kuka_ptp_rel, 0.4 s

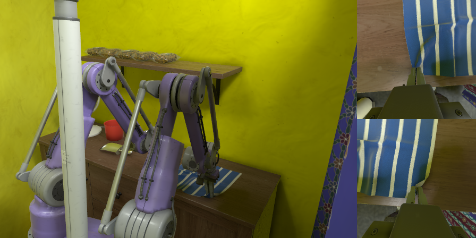R joints -8 28 145 -3 71 8, 476 -115 822, 26 0 -97, 0 -100 0, 7. L joints -8 27 145 -3 71 9, 476 113 824, 26 0 -97, 0 -100 0, 3. Torso joints 327. Camera -427 -512 1508, 80 50 -34, 53 -85 2

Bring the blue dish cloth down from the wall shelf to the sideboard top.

R: PTP_REL {A1 -0.05, A2 0.05, A3 -0.03, A4 -0.02, A5 0.00, A6 0.05}
R: GRIP(6.4)
L: PTP_REL {A1 0.11, A2 0.08, A3 -0.09, A4 0.04, A5 -0.01, A6 -0.12}
L: GRIP(4.0)
